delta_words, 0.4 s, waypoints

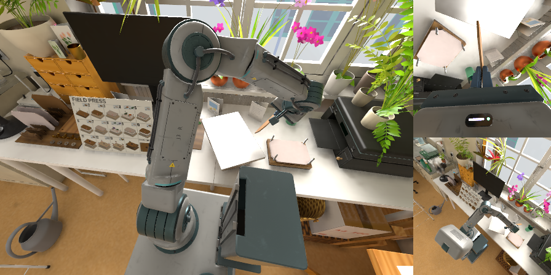R 301 480 489, 7 84 53, -69 -35 64, 3. Base. Head -80 53. Camera 774, 0 80 61, 100 0 0

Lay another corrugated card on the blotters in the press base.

R right 90 down 30 near 40 tipaway 10 cw 25 tipleft 17 close 3 B500500500
